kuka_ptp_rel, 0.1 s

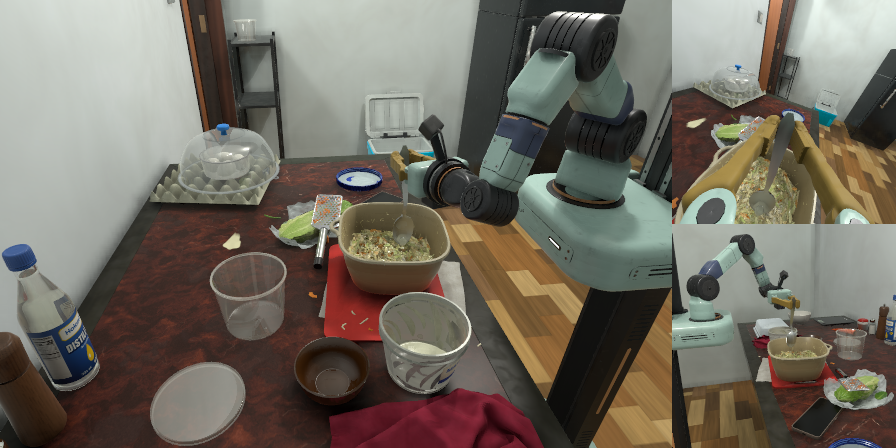R joints -31 43 113 -71 91 -22, 354 -71 1007, 24 -96 -12, -97 -24 -1, 12. Torso joints 708. Camera 534 583 1281, -8 -85 -51, -100 10 -1

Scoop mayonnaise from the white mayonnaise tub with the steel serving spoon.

GRIP(0.0)
